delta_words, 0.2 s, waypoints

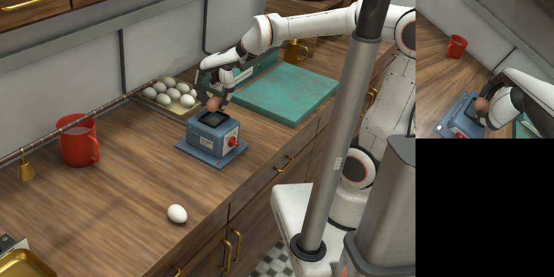R 58 718 1187, 0 100 -1, -85 0 53, 36, tips 22 37 177, 33 94 178, 9 95 178, -15 61 80, -31 60 73. Camera 1756, 3 59 81, 100 -6 0

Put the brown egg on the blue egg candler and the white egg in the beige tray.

R right 3 down 9 away 10 cw 3 close 15t500507499i499497499m500497499r500501500l501500500
